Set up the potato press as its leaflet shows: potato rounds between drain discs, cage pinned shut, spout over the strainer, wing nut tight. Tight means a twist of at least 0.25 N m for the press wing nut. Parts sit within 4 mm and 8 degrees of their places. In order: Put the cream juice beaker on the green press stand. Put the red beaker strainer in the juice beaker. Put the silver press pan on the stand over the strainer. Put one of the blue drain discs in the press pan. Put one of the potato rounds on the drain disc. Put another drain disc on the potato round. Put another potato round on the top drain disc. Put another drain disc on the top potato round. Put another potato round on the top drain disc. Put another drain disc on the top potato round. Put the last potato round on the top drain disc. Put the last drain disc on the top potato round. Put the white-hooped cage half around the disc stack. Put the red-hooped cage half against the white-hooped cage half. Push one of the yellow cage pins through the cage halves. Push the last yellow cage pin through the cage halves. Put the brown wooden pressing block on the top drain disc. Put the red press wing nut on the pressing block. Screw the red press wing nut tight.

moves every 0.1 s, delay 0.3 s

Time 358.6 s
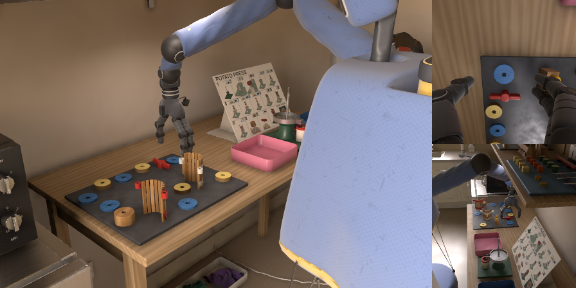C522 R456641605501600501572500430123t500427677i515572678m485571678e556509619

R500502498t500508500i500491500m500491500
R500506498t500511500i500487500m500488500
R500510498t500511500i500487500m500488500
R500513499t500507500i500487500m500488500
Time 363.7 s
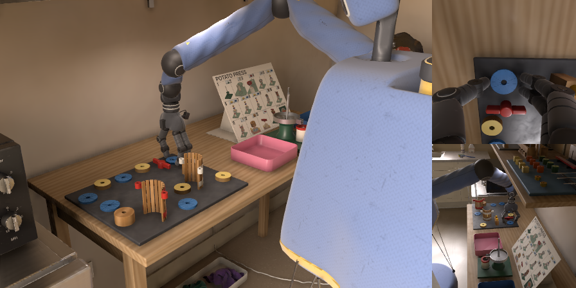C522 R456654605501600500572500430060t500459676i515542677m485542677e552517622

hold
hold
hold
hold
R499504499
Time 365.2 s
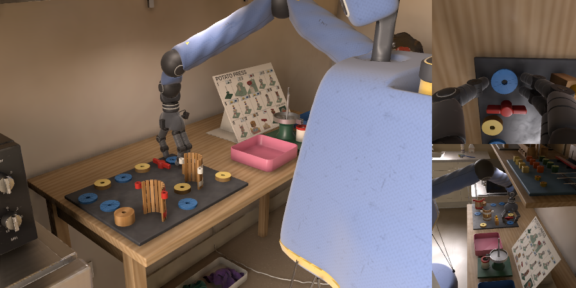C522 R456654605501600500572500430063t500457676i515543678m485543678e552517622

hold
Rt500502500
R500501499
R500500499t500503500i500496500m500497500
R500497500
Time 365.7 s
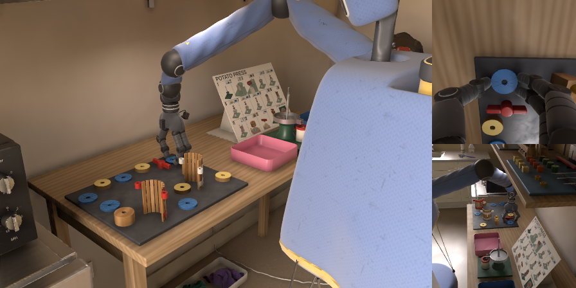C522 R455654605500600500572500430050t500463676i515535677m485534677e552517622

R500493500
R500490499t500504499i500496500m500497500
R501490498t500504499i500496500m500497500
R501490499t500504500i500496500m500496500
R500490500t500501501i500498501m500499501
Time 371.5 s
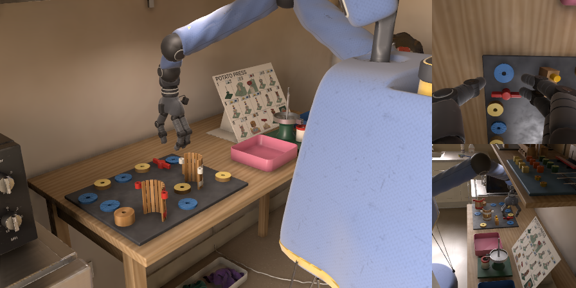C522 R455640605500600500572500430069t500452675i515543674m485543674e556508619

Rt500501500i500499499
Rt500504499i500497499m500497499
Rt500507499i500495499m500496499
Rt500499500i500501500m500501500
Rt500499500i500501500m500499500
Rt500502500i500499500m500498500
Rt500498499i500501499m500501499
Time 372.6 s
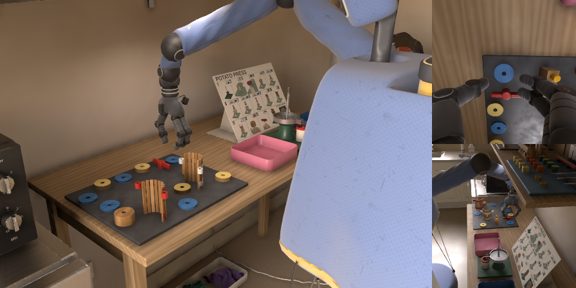C522 R455640605500600500572500430060t500457673i515540671m485539671e556508619

R500514499t500500501
R500515499t500503500i500498499m500497499
R500514500t500501497i500501500m500500499
R502514500i500501500
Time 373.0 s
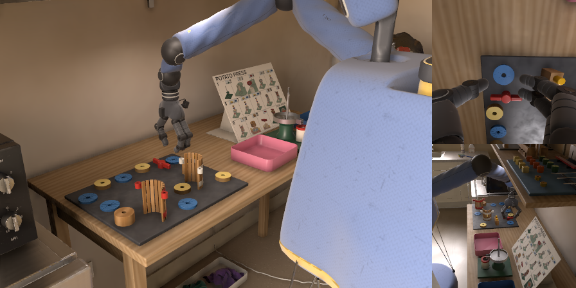C522 R455644605500600500572500430059t500458669i515539668m485540669e555510620

R501511499
R500508498
R499503498
hold
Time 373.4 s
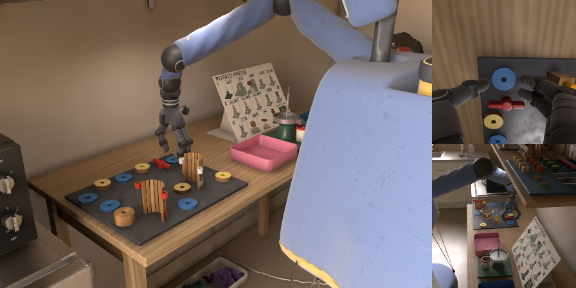C522 R456650606500600500572500430058t500459667i515539668m485539667e554514621

hold
hold
R500499499
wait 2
R500500499
R499502499
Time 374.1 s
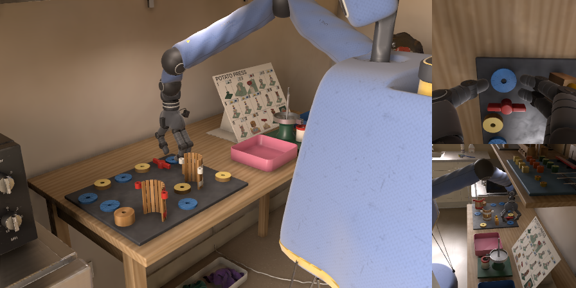C522 R456652605500600500572500430058t500459666i515539668m485539667e553516622

R499504500
R500506500e497505501
R501507500e497505501
R500506499e497506501
R500505499e497507502
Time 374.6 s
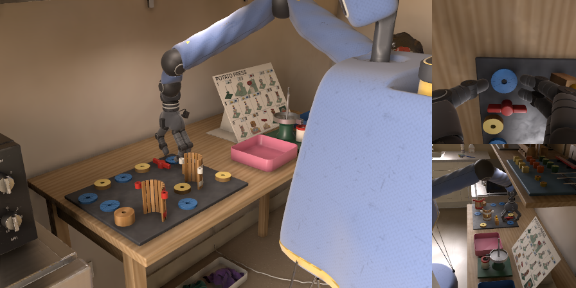C522 R455653606500600500572500430058t500459666i515539668m485539667e553517622

R500504499e497506502
Re498505501
hold
hold
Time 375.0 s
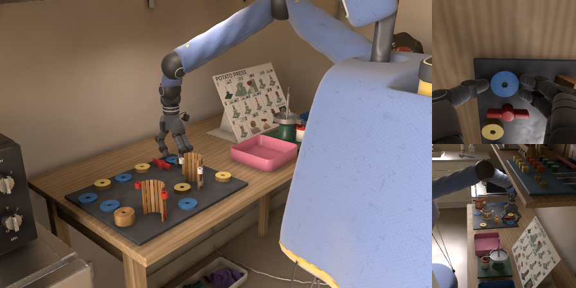C522 R455656606500600500572500430058t500459666i515539668m485539667e552518622

hold
Rt500502498i500496494m500496494
Rt500504494i500495493m500495493
Rt500505494i500495494m500495494
Rt500503495i500496497m500496497
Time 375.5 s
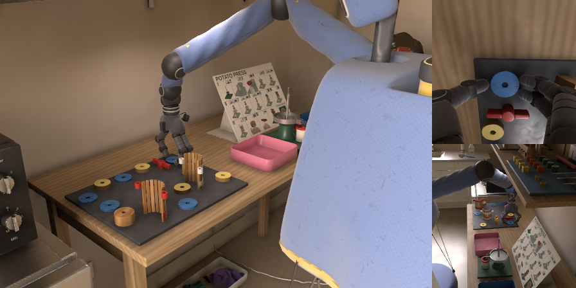C522 R455656606500600501572501430058t500459666i515540667m485539667e552518622

Rt500502498i500496499m500496499
Rt500499503m500501500
R500499499t500496506i500495500
Rt500501502i500499500m500499500
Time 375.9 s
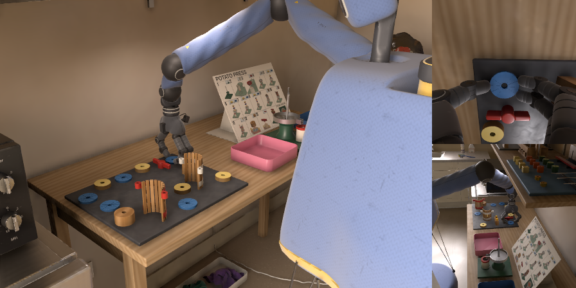C522 R455657606500600500572500430048t500464659i515534661m485534660e552519622

Rt500504499i500498499m500496499
Rt500506497
Rt500506496i500497499m500496499
R500499498t500506497i500496499m500495499
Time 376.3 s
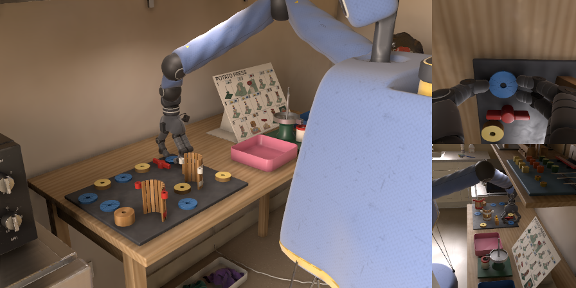C522 R455657606500600500572500430050t500461663i515531661m485534660e552519622

Rt500506497
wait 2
R500498499
R500495498
R500492498
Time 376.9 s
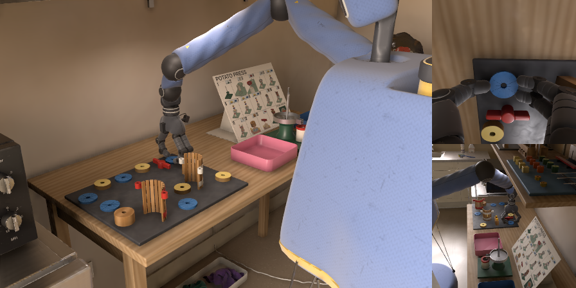C522 R455657606500600500572500430047t500464660i515532661m485533660e552519622

R500490499
R499491499
R498491499
R499491498
R500490498
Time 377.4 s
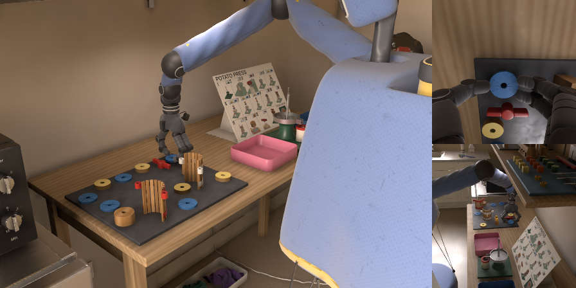C522 R455655606500600500572500430047t500464660i515532661m485533661e553517622

R500490498
R500490499
R500492499
R500494499
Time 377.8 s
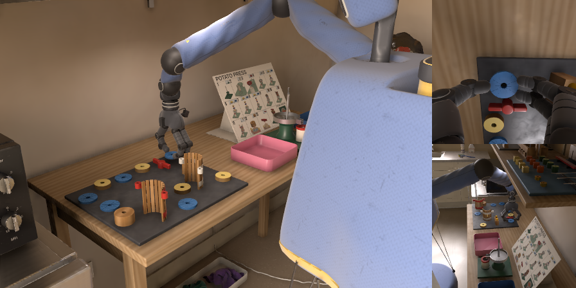C522 R455652606500600500572500430047t500464660i515532661m485533661e553516622

hold
hold
hold
hold
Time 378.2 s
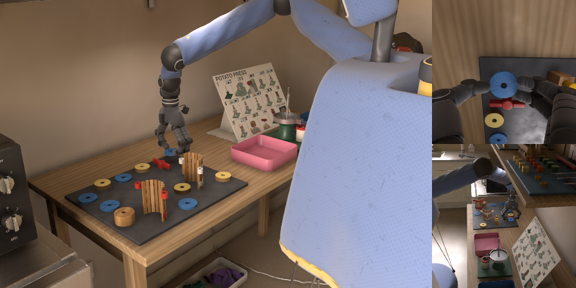C522 R455649606500600500572500430047t500464660i515532661m485533661e554514621

hold
R504495499500501500500
R508492500500502500500
R513488502500504500500e512493504
R517486502500505500500
R521481503500507500500
R526479503500508500500
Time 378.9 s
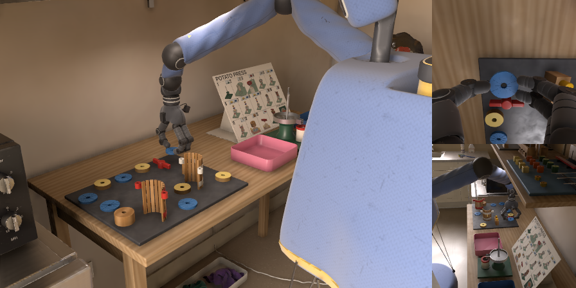C522 R457647606500600500571500429047t500464660i515532661m485533661e556513622

R533480503499511499500
R539483501499514499500
R542485500500517499500e539493513
R543486499500517499500e539493512
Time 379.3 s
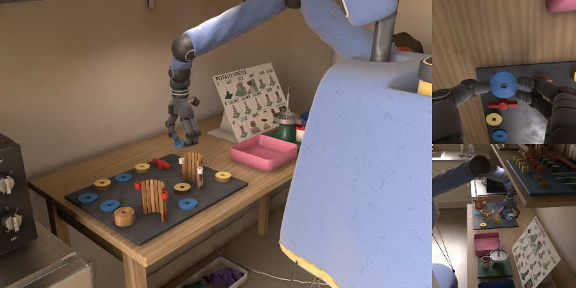C522 R465640608499600501564501423047t500464660i515532661m485533661e565508625

R543486499500518499500e540495511
R543486500500518499500e541497511
R543488500500518499500e541499510
R542487500499517499500e542498509
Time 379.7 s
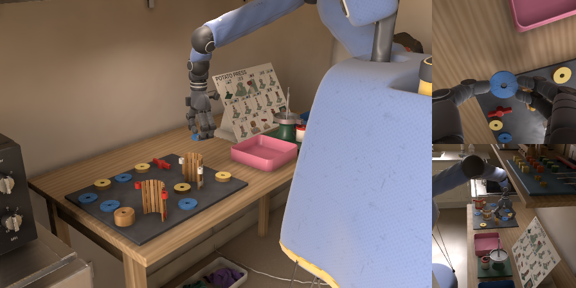C522 R482634609499600500545500411047t500464660i515532661m485533661e582505630

R543486501499517499500
R543482504500517499500
R542480510500516499500
R540479515500515499500e547497502
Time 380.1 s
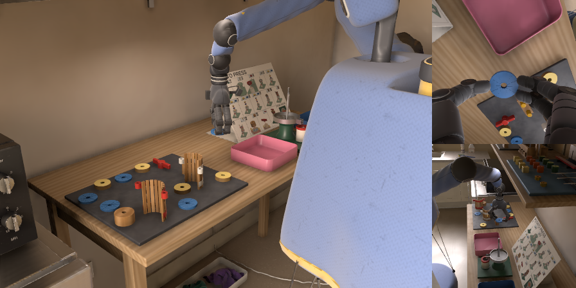C522 R500629609499600500521500402047t500464660i515532661m485533661e600503634

R539478518499515499500e546497500
R537478519500515499500e545499499
R537481519500515499500e543503499
R537483520500516498500e542504498
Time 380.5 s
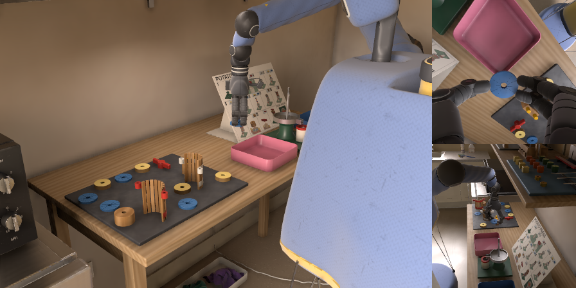C522 R518622614499600500497500400047t500464660i515532661m485533661e620502636

R536481519500516499500e540504496
R535479518500515499500e540504495
R537478518500515499500e540504494
R538480520500515499500
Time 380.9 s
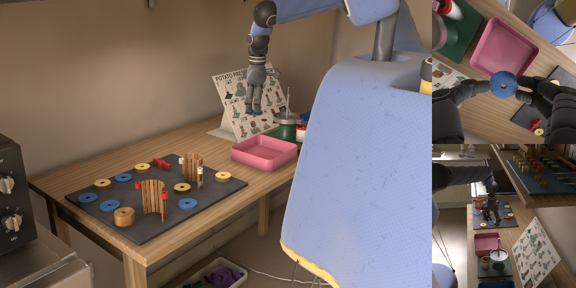C522 R534614622499600500475499403047t500464660i515532661m485533661e640502636

R536482524501515499500
R533484527501514499500e531506493
R528487532500512498500e523494488
R525490535500511498500e517494489
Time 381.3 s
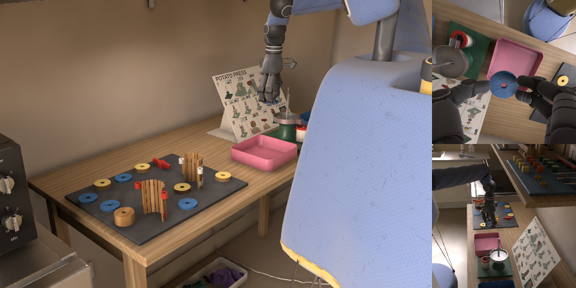C522 R549606631499600499455499411047t500464660i515532661m485533661e658504633

R522492539501510499500e514501495
R522494541501510499500e513507499
R517496539501508499500e507506501
R512497535501505499500
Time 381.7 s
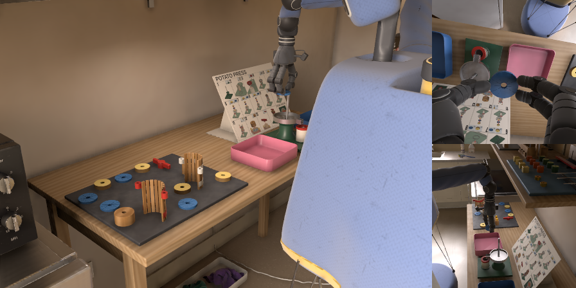C522 R561602644499600499439499421047t500464660i515532661m485533661e669504629

R507497530
R504498524
R502500517
R501503512
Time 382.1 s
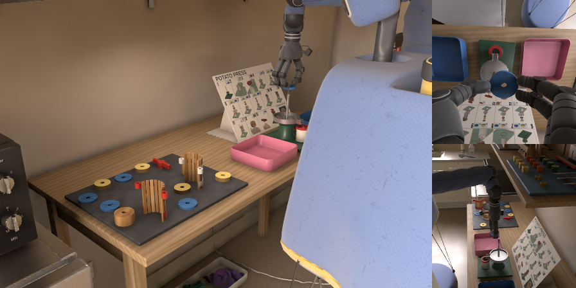C522 R569600660500600498430499428047t500464660i515532661m485533661e673507629

R499504510
hold
R499505507500501500500
hold
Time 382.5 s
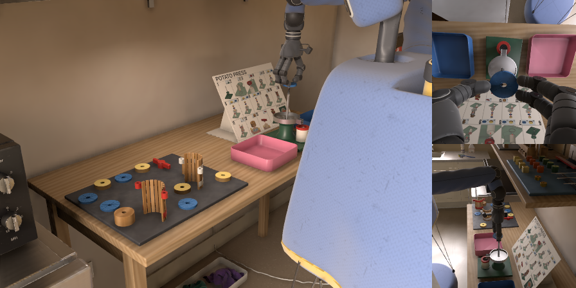C522 R570600666500600500431500428047t500464660i515532661m485533661e671507630

hold
hold
hold
R499505506499501499500
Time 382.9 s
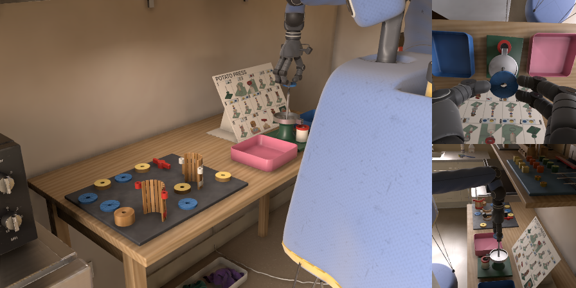C522 R570600667499600500431500428047t500464660i515532661m485533661e671508631

R500506507
R497502503500500500500
hold
hold
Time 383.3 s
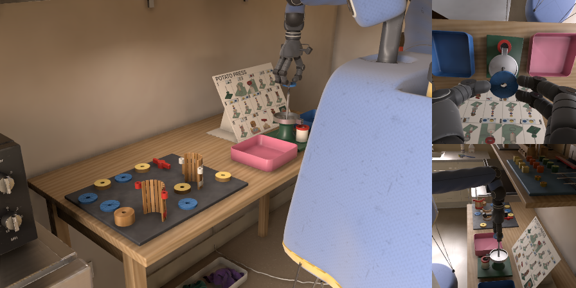C522 R570600667499600501431500428047t500464660i515532661m485533661e670508631

hold
hold
R502502499499501499500
R505502496
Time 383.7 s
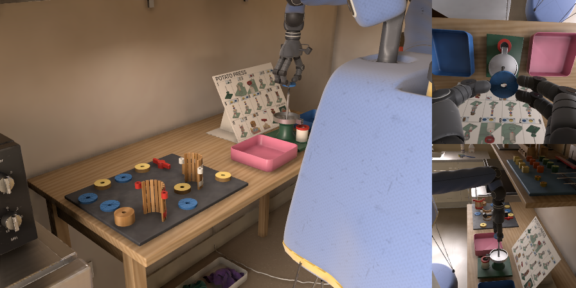C522 R570600668499600501431500427047t500464660i515532661m485533661e670508631

R509502493499501499500e514500494
R512500489e514497492
R511495486500501499500e512497493
R509493487e507499496
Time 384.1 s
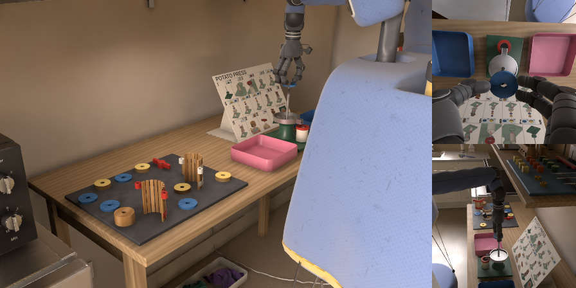C522 R570600667499600500431500428047t500464660i515532661m485533661e671508631

R505495492
R502498497
hold
hold
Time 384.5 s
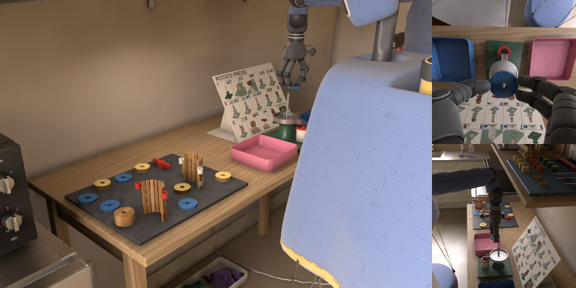C522 R574601664501600500430500429047t500464660i515532661m485533661e676507628

hold
hold
hold
hold
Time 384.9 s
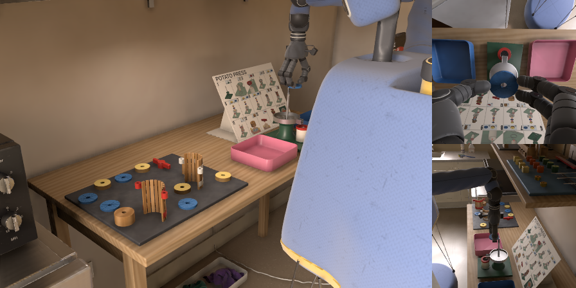C522 R575601663501600499430500429047t500464660i515532661m485533661e677507627

hold
R500498499
hold
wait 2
R499498500
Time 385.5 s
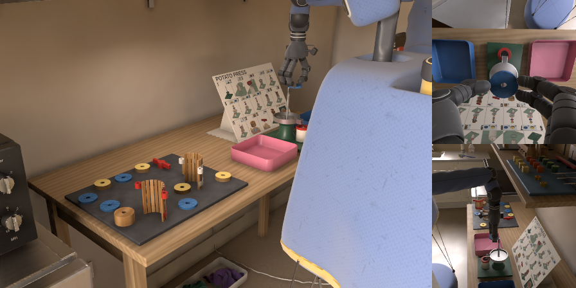C522 R575600663501600499430500429047t500464660i515532661m485533661e677507627

R497498501501500501500
R495499504502500502500
R493500506503500503500
R492500506504499503500
R492500505503499503500
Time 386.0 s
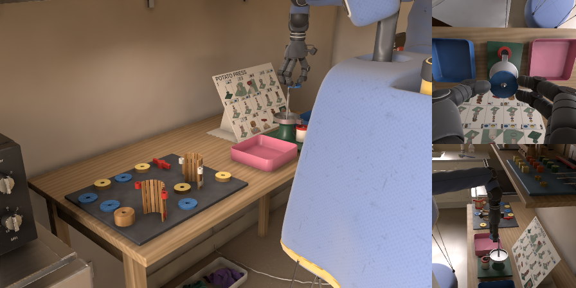C522 R574600664500600500430500429047t500464660i515532661m485533661e676507627

R494501503502500502500
R496502502
hold
hold
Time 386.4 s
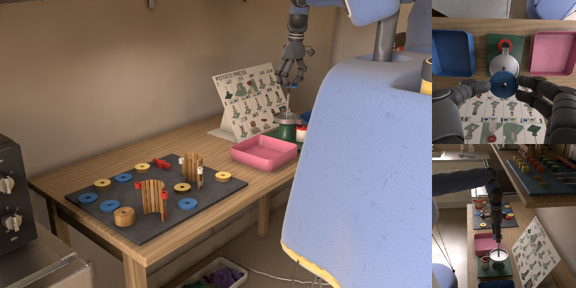C522 R571601667496600504430500428047t500464660i515532661m485533661e677508628

R500498499
hold
hold
hold
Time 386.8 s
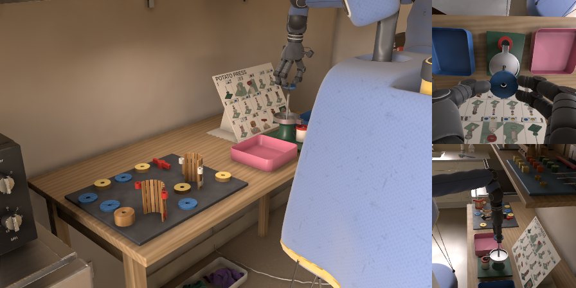C522 R570602668496600504430500428047t500464660i515532661m485533661e677509629

hold
R499499498
R499501499
R499503499
R499505499e499502501
R499505498
R500505498
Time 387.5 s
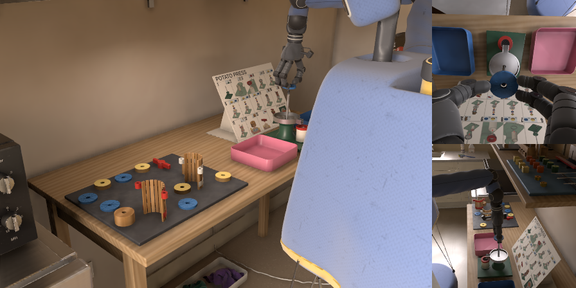C522 R570603668496600505430500428047t500464660i515532661m485533661e677509629

R500505499
R500505499
R499504499
R499503498
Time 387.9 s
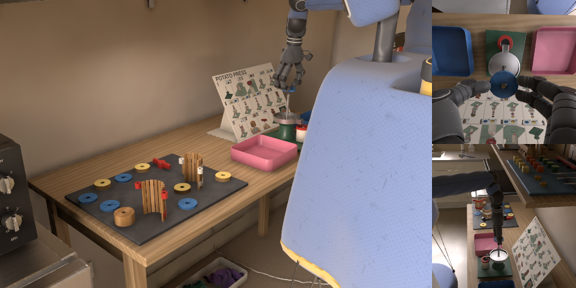C522 R570605668496600505430500429047t500464660i515532661m485533661e676509629

R500504498
R500505498499500499500
R500508498498500498500
R499511499498500498500
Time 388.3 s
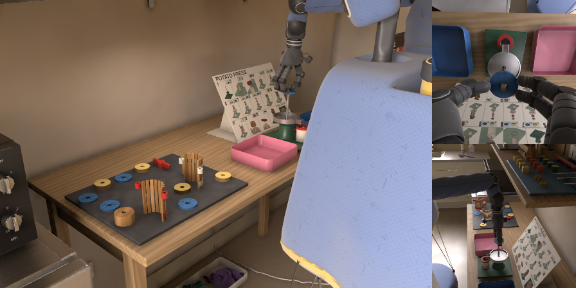C522 R570608668496600504430500429047t500464660i515532661m485533661e676510630

R499512499498500498500
R500512499498500498500
R500509499499500498500e493500504
R500507499499500499500
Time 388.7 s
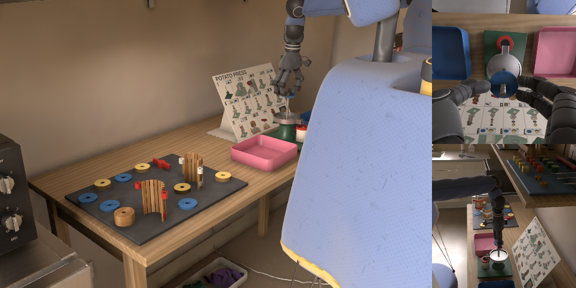C522 R570612668498600502430500429047t500464660i515532661m485533661e674511631

hold
hold
R500498499
hold
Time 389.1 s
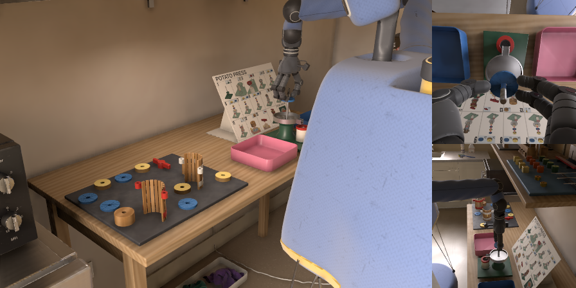C522 R570616668500600500430500428047t500464660i515532661m485533661e671511633

hold
R500501498
R501505497
R501509497
R500511498
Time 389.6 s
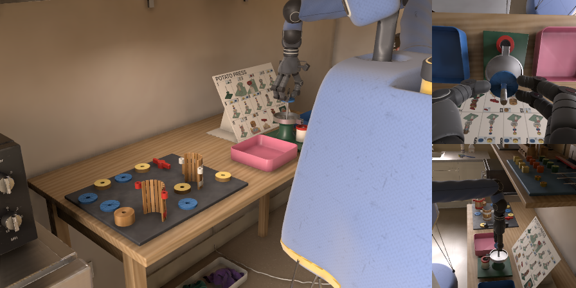C522 R570617669500600500430500428047t500464660i515532661m485533661e671511633

R500513499
R500514499
R500514499
R500513499e498505503
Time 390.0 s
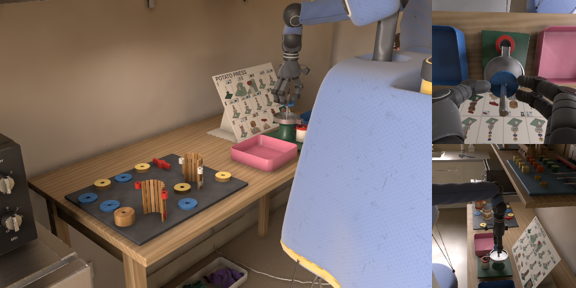C522 R570621668500600500430500429047t500464660i515532661m485533661e671513634

R500510498e498504502
R500507498
hold
hold
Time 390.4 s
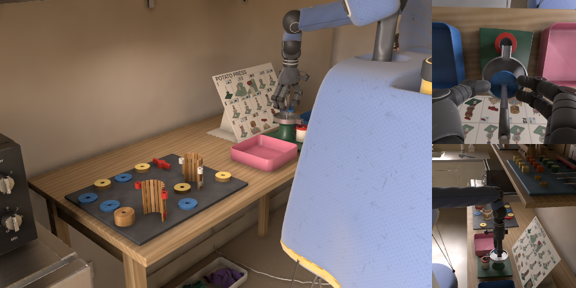C522 R570628668500600499430500429047t500464660i515532661m485533661e671516635

R500498498
hold
hold
hold
Rt500503499i500498500m500498500
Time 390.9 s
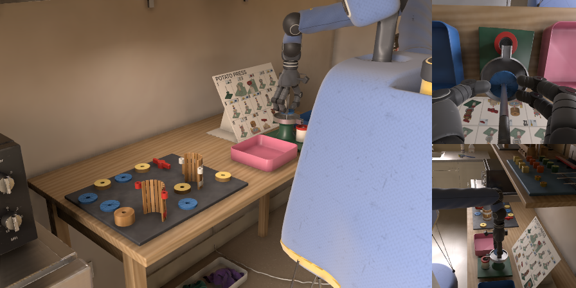C522 R570629668500600500430500428047t500464660i515532661m485533661e671517635

Rt500501500i500499500m500499500
Rt500498503i500502500m500502500
Rt500497504i500503500m500503501
Rt500495507i500506504m500506505
Rt500495507i500506508m500505508
Rt500496506i500505508m500505508
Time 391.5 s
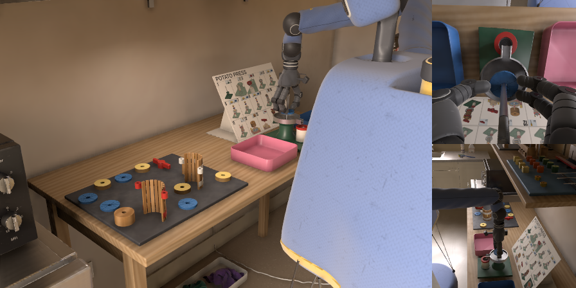C522 R570629668500600500430500428047t500464661i515532661m485533661e671517635

Rt500496504i500504506m500503505
Rt500499501
Rt500498500
Rt500502498
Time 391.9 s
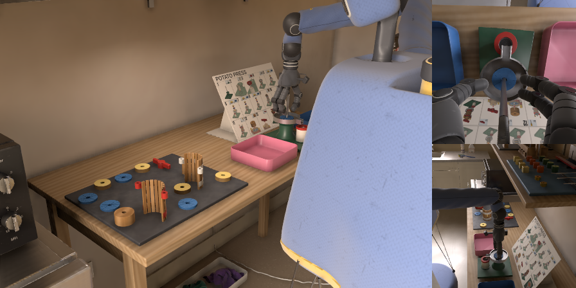C522 R570629668500600500430500428060t500457669i515540668m485540668e671517635

hold
Rt500501499
hold
hold
